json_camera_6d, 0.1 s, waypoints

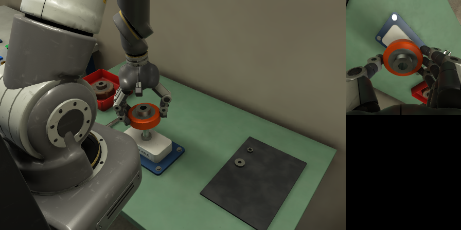R -90 -8 914, 3 78 63, -100 4 -1, 92, tips 0 -60 176, 30 48 178, 0 56 178, -30 49 178. Base. Camera 727, -2 -77 -63
{"arm": {"position": [-0.090, -0.008, 0.914], "rotation": [0.029, 0.630, -0.776, -0.999, 0.039, -0.006], "gripper": 0.092, "thumb": [0.000, -0.060, 0.176], "index": [0.030, 0.048, 0.178], "middle": [0.000, 0.056, 0.178], "ring": [-0.030, 0.049, 0.178]}, "base": [0.000, 0.000, 0.000]}

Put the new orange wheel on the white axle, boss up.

{"arm": {"position": [-0.089, -0.005, 0.916], "rotation": [0.030, 0.634, -0.773, -0.999, 0.038, -0.008], "gripper": 0.078, "thumb": [0.000, -0.036, 0.174], "index": [0.030, 0.037, 0.177], "middle": [0.000, 0.038, 0.177], "ring": [-0.030, 0.036, 0.177]}, "base": [0.000, 0.000, 0.000]}
